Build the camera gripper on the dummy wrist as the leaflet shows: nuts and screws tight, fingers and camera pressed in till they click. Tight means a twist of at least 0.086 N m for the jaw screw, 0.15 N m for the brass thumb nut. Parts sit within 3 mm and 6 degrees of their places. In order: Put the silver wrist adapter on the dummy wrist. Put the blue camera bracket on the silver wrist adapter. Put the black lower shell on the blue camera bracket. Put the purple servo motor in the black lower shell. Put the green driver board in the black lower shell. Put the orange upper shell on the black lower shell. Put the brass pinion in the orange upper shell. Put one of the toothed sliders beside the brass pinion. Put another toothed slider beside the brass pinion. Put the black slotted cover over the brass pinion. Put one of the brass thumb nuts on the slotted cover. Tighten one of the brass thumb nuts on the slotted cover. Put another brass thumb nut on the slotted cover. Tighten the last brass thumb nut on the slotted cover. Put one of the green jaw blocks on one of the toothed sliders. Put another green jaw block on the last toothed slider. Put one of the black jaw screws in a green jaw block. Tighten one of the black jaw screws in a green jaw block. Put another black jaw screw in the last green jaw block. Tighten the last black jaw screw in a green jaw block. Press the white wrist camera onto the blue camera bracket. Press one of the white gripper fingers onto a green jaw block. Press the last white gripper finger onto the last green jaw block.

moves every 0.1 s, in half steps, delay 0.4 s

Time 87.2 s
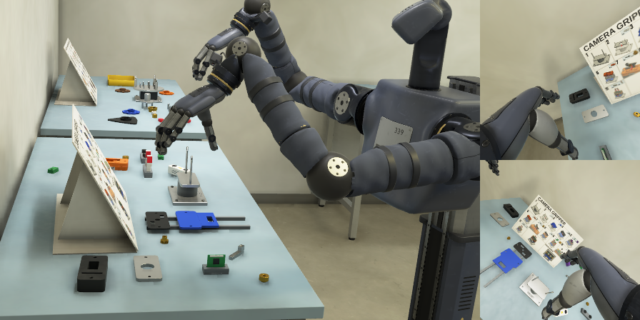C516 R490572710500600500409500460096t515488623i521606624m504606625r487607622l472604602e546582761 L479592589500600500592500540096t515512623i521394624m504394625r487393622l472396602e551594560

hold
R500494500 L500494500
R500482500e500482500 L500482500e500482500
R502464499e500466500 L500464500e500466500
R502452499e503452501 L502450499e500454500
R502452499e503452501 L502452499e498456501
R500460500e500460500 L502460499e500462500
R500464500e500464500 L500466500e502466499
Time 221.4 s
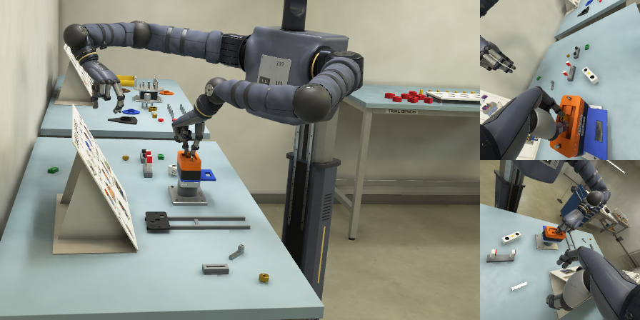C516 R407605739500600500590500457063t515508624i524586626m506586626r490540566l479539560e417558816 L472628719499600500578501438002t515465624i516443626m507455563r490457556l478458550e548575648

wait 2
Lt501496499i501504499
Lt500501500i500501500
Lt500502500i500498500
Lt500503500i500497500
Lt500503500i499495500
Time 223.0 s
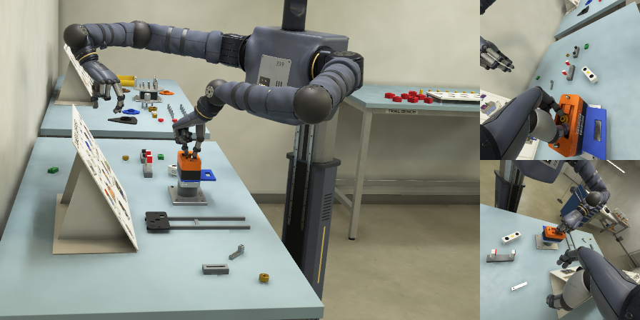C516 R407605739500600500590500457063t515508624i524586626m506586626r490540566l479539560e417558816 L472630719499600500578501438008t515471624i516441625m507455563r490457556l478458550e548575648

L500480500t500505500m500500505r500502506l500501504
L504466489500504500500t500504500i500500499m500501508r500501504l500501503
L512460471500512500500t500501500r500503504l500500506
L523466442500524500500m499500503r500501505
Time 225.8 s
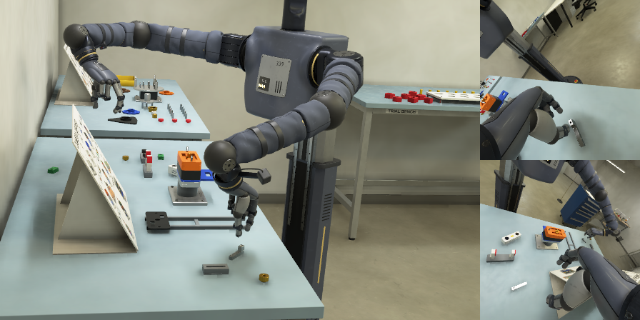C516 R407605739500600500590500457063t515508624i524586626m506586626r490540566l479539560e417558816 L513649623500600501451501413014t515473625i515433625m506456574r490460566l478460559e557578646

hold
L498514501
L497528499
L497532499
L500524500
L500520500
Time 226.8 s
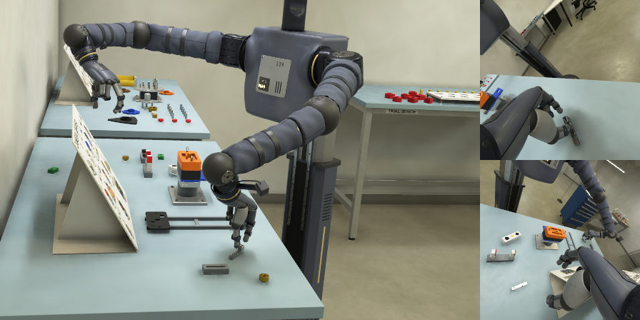C516 R407605739500600500590500457063t515508624i524586626m506586626r490540566l479539560e417558816 L512655623500600500451500413014t515473625i515433625m506456574r490460566l478460559e554582648

hold
Lt500495500i500504500
Li500505500
Lt500495500
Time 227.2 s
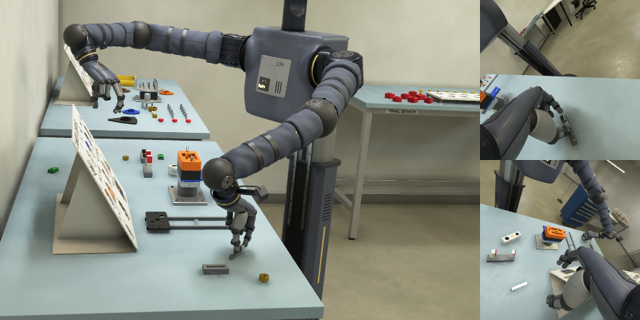C516 R407605739500600500590500457063t515508624i524586626m506586626r490540566l479539560e417558816 L512658623500600500451500413014t515473625i515433625m506456574r490460566l478460559e553584648

Lt500495500i501505500
Lt500495500i501505500
Lt500495500i501505500
Lt500499499i500502499
Lt500494498i500505498m500500499r500500499
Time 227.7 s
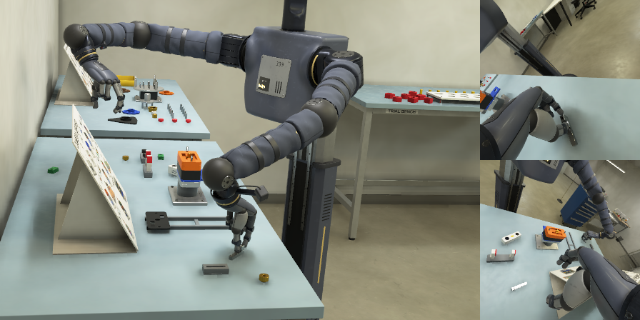C516 R407605739500600500590500457063t515508624i524586626m506586626r490540566l479539560e417558816 L512658623500600500451500413007t515469625i515437625m506456574r490460566l478460559e553584648

Lt501490496i501509496m500500497r500500497l501500498
Lt501488496i502511496
Li502510497m500500497r500500497l501499497
Lm500500497r500500497
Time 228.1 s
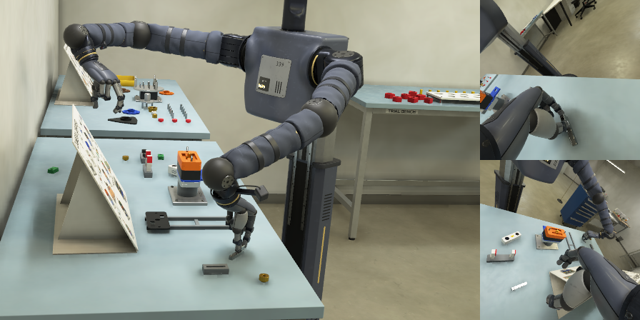C516 R407605739500600500590500457063t515508624i524586626m506586626r490540566l479539560e417558816 L512658623500600500451500413003t515466625i516440626m506456574r490460566l478460559e553583648

Lm500500497r500500497l500500498
Lm500500497r500500497l500500498
hold
Lm500500497r500499497l500499498
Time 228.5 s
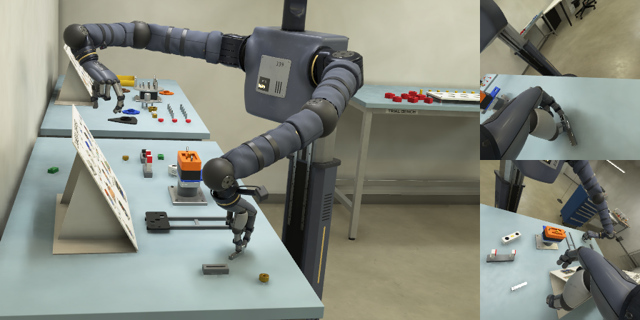C516 R407605739500600500590500457063t515508624i524586626m506586626r490540566l479539560e417558816 L512658623500600500451500413002t515465624i516441625m506456571r490460563l479460557e553584648

hold
hold
L500486500m500500497r499499498l500499498
L500470500
L500448500
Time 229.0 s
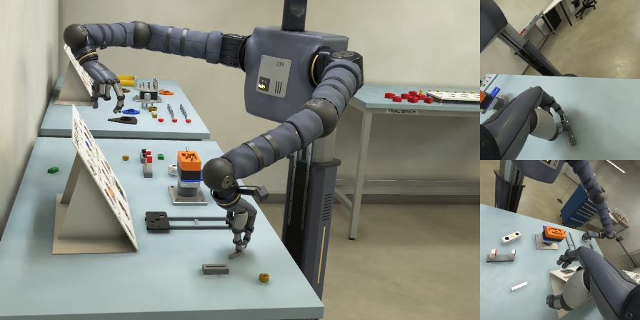C516 R407605739500600500590500457063t515508624i524586626m506586626r490540566l479539560e417558816 L512658623500600500451500413002t515465624i516441625m506456567r490460559l479459553e553584648

L503430501m500499499r500498499
L500406500e524448485
L500388500e520440487
L500378504e521444489
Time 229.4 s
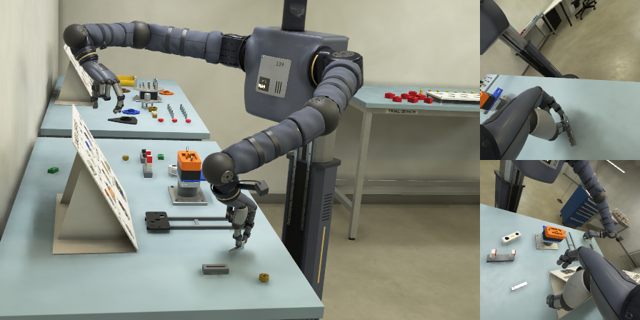C516 R407605739500600500590500457063t515508624i524586626m506586626r490540566l479539560e417558816 L512654623500600500451500413002t515465624i516441625m506456564r490459556l478458551e554582648

Re500502500 L496382515500498500500e518442492
Re500500500 L483410546500490500500e520444496
L470442582502482499500e518456497
L465476606502478499500e518480497
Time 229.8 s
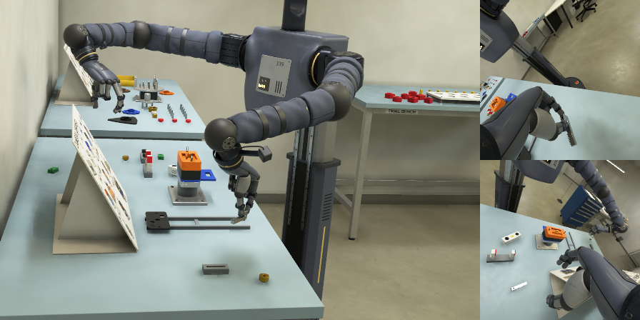C516 R407605739500600500590500457063t515508624i524586626m506586626r490540566l479539560e417558816 L512633623500600500451500413002t515465624i516441625m506455563r490457556l478458551e559572645

L460492615502476499500
L459500618502476499500t502490497i501511496
L457502618503476501500
L457502618501476502500
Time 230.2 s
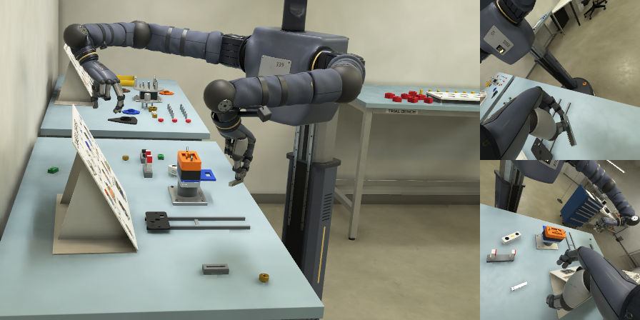C516 R407605739500600500590500457063t515508624i524586626m506586626r490540566l479539560e417558816 L507616635500600500458500409002t515465624i516441625m506455563r490457556l478458551e564561643

L458502620501474502500
L458500620503474501500e474504505
L457500618503476501500e470500506
L457502618501476502500e463494509
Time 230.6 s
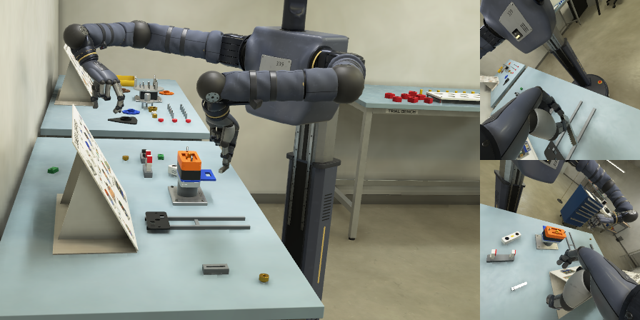C516 R407605739500600500590500457063t515508624i524586626m506586626r490540566l479539560e417558816 L498616660501600500475500403002t516465624i516441625m506455563r490457556l478458551e565561643

L455502619501474502500e457494512
L455500619503474501500e448496516
L457500618503476501500e440490522
L458502620501476502500
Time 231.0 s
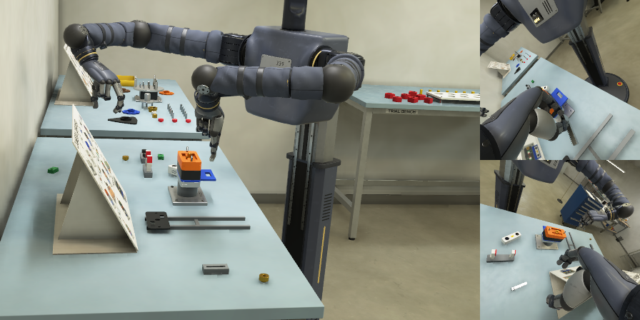C516 R407605739500600500590500457063t515508624i524586626m506586626r490540566l479539560e417558816 L489615685501600499492500400002t516465624i516441625m506455563r490457556l478458551e560561644

L459506613501476502500
L469526581502484504500
L482546545502490504500e470514515
L494546518
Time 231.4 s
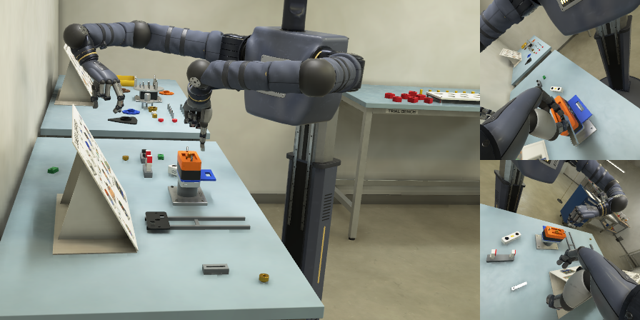C516 R407605739500600500590500457063t515508624i524586626m506586626r490540566l479539560e417558816 L480616710501600500510500401002t516465624i516441625m506455563r490457556l478458551e549559647

L500534504
L500518500
hold
hold
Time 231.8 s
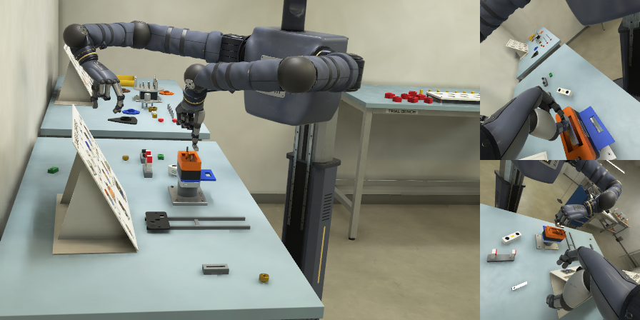C516 R407605739500600500590500457063t515508624i524586626m506586626r490540566l479539560e417558816 L474622725501600500521500402002t516465624i516441625m506455563r490457556l478458551e538559652

hold
hold
hold
hold
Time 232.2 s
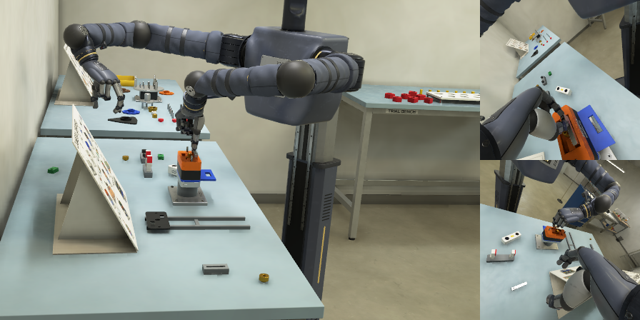C516 R407605739500600500590500457063t515508624i524586626m506586626r490540566l479539560e417558816 L474625725500600500521500402002t516465624i516441625m506455563r490457556l478458551e537561653

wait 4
L499504503500504496500
L497506503501508493500
L497506503
L498508501
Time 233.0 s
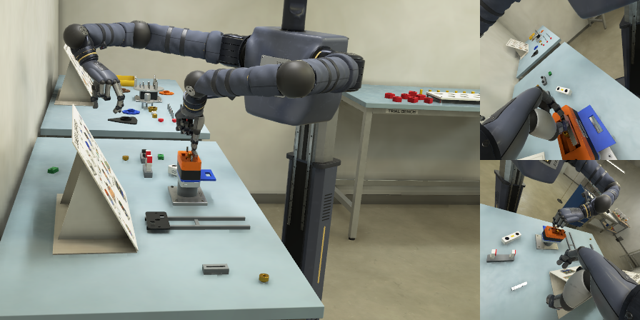C516 R407605739500600500590500457063t515508624i524586626m506586626r490540566l479539560e417558816 L474625725500600500521500402002t516465624i516441625m506455563r490457556l478458551e537562653

L500508500
L502506499
L502506499
L500508500t500490497
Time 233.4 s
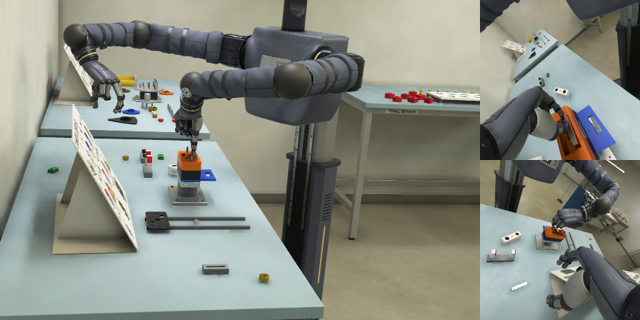C516 R407605739500600500590500457063t515508624i524586626m506586626r490540566l479539560e417558816 L474626725503600501517500402002t516465624i516441625m506455563r490457556l478458551e535563654

hold
hold
hold
hold
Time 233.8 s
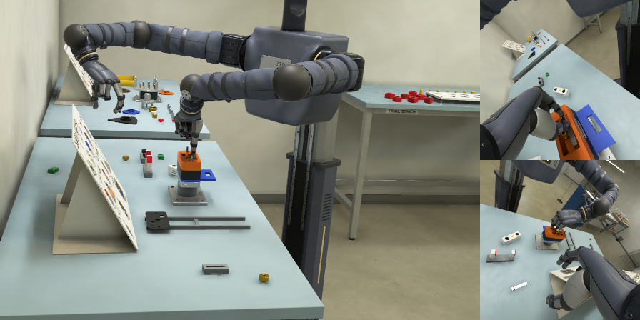C516 R407605739500600500590500457063t515508624i524586626m506586626r490540566l479539560e417558816 L474628725503600501518500402002t516465624i516441625m506455563r490457556l478458551e535564654

hold
L500502500500502500500
L500504500
hold
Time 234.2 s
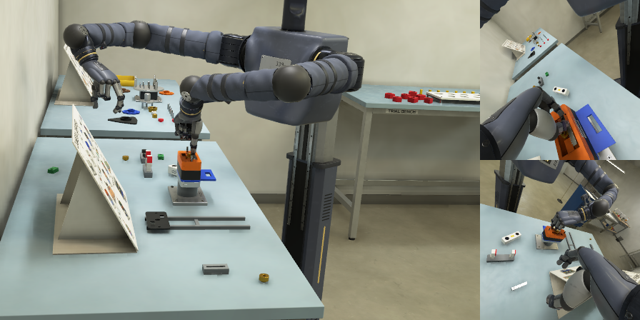C516 R407605739500600500590500457063t515508624i524586626m506586626r490540566l479539560e417558816 L474628725503600501518500402002t515465624i516441625m506455563r490457556l478458551e535565654

hold
hold
hold
hold
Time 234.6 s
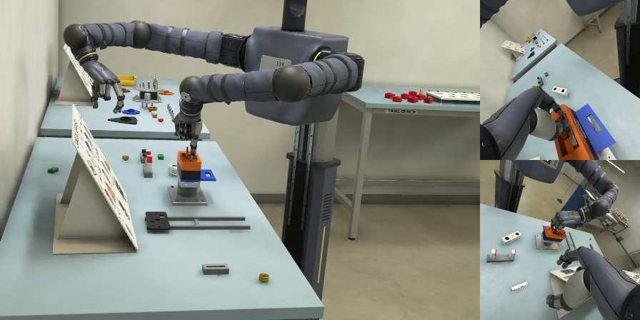C516 R407605739500600500590500457063t515508624i524586626m506586626r490540566l479539560e417558816 L474629725503600501517500401002t515465624i516441625m506455563r490457556l478458551e535565654

Lt500495499i501505499
Lt499500500i500501500
Lt500501500i500499500
Lt500503500i499497500
hold
Li500498500
Lt500502500m500500502r500501501l500501501
hold
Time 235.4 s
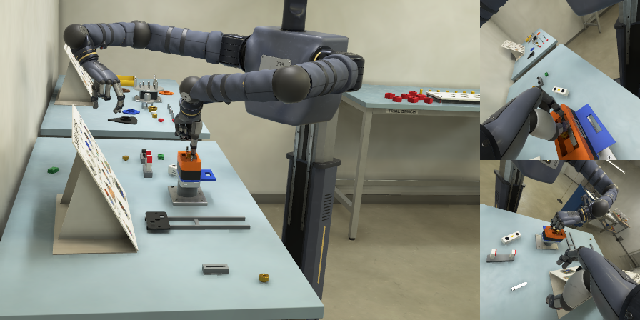C516 R407605739500600500590500457063t515508624i524586626m506586626r490540566l479539560e417558816 L474629725503600501517500401005t515467624i516440625m506455563r490457556l478458551e535565654

Lr500501502
Lm500500502l500500502
Lm500501501
Lm500501501r500500501l501500501
hold
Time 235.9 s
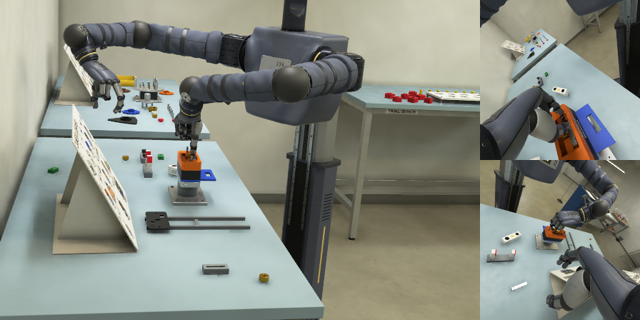C516 R407605739500600500590500457063t515508624i524586626m506586626r490540566l479539560e417558816 L474629725503600501517500401009t515470624i516437625m506455565r490458557l478459552e535565654

hold
L502488499
L501474497
L504462485m500500502r500500502l500500502e512474493
Re500502500 L509460466499498498500i500499500r500500503
L516466430500494500500t500501500m500500502r500500504l500500503e548484475
L522476399500492500500m500500502e572496465
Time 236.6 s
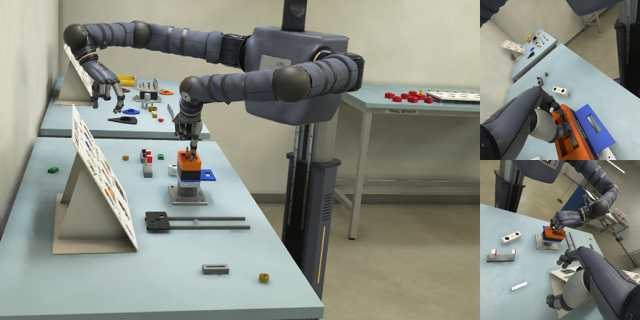C516 R407605739500600500590500457063t515508624i524586626m506586626r490540566l479539560e417558816 L474628725503600501517500401008t515470624i516437625m506456566r490458558l478459553e535565654

L524476383501492502500i499500500m500500502e577496467
L528482382500492500500m500500502r500500502l500500501e575498472
L526482382498492501500m500500502e567494480
L524480383498492501500m500500502l500501501
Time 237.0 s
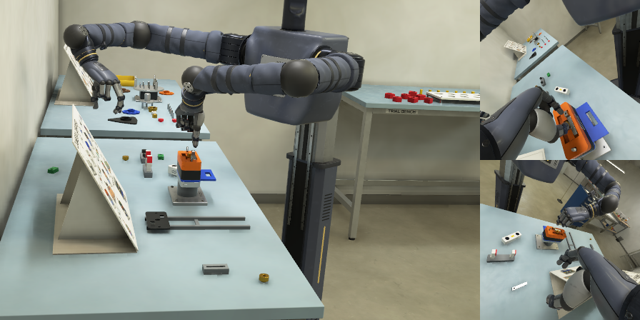C516 R407605740500600500590500457063t515508624i524586626m506586626r490540566l479539560e417558817 L476621718503600501519500402009t515470624i516436625m507456568r490458561l478459556e541561651

L524482383500492500500m500500502r500501501
L523480381500492500500m500500502r500501501
L525482381497492499500m500500502l501500501e537494495
L526480382497492499500m500500502r500501501l501500501e527488497
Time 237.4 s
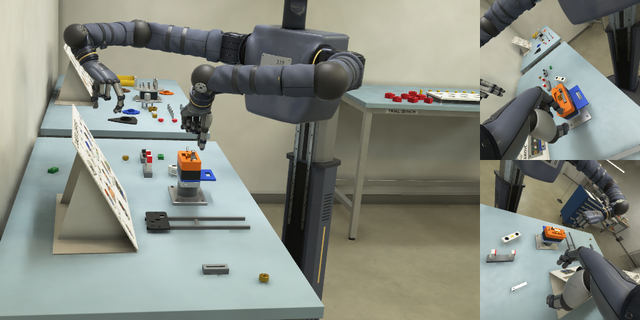C516 R407605739500600500590500457063t515508624i524586626m506586626r490540566l479539560e417558817 L482616692502600501525500403010t515471624i515436625m507456570r490458564l478459557e558560645

L524480383498492501500e521494498
L524480383500492500500m499500501l500501501e515496500
L526482382500492500500e500494500
L525482385498492501500
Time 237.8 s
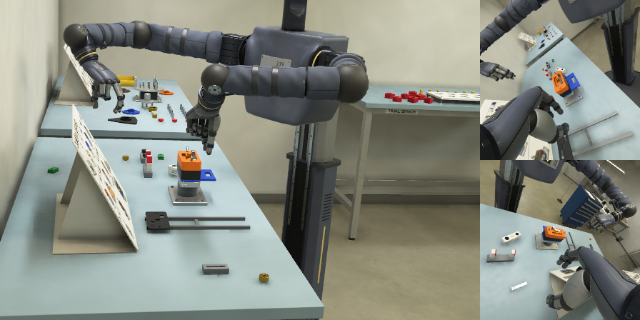C516 R407605739500600500590500457063t515508624i524586626m506586626r490540566l479539560e417558817 L487612667501600501531500405010t515471624i515436625m507456572r490459565l478460558e569560643

L519482398498492501500m500500501
L517486419497494499500
L509492455
hold
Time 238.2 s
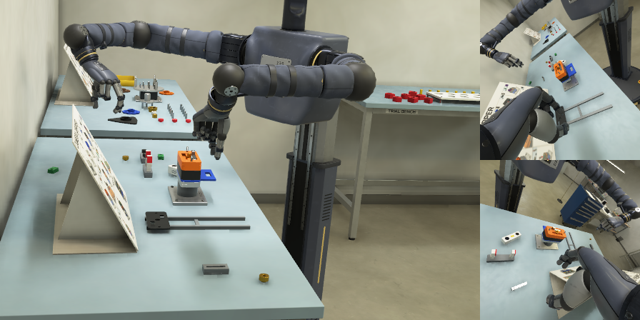C516 R407605739500600500590500457063t515508624i524586626m506586626r490540566l479539560e417558817 L493608642501600501536501407009t515471624i515436625m506457574r490460566l479461559e572559643

L498500501
hold
B499500499
B496500489
